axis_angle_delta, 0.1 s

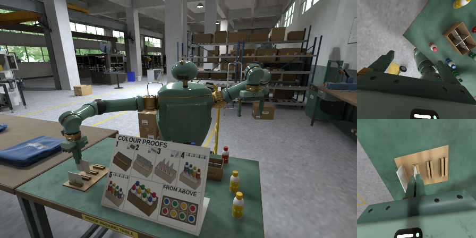R 436 -608 956, 0 0 -100, -87 50 0, 2. L 447 274 1147, 0 0 -100, 0 -100 0, 110. Base. Camera 1319 -252 1432, -94 16 -31, 17 99 -1

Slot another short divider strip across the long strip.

right position: -0.3 0.7 4.0; rotation: -0.20 0.86 0.48 0.2; gripper: 0.3
left position: 0.0 0.0 0.0
base: 0.0 0.0 0.0
